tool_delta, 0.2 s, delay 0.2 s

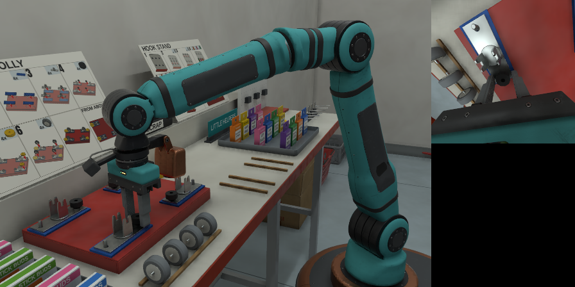R -171 392 749, 1 100 0, -77 0 64, 37. Base. Camera 447, -1 30 95, 100 2 0

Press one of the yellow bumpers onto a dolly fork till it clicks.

R497499462500500492500 B500500500
